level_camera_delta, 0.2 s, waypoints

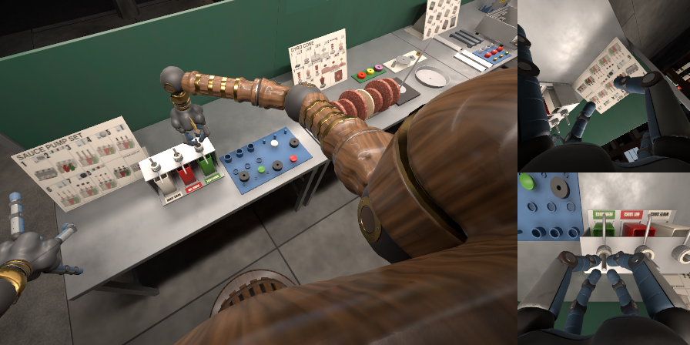R -268 738 615, 0 100 0, -97 0 24, 24, tips 0 -22 179, 21 0 179, 0 22 179, -21 0 179. L -639 691 191, -38 66 65, -86 0 -50, 57, tips 0 39 179, 146 0 158, 0 -38 179, -145 0 158. Base. Camera 1772, 0 86 52, 100 0 0

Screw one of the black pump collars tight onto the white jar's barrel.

R501488500500500500501t500500500i500500500m500501500r500500500 L500500500500500500501t500500500i500500500m500500500r499500500 B500500500
